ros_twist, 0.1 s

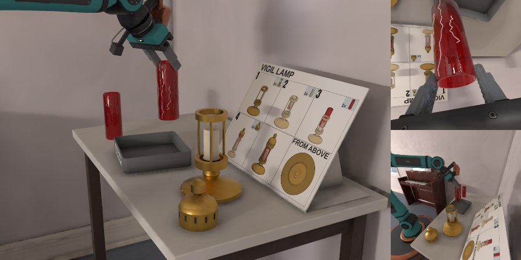R 577 184 289, 60 18 -78, -30 95 -1, 55. Camera 29 -873 482, 49 82 -30, 86 -52 -1

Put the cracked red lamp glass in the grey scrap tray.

twist: {linear: {x: -0.017, y: 0.186, z: -0.143}, angular: {x: 0.00, y: -0.02, z: 0.40}}
gripper: {position: 0.050}
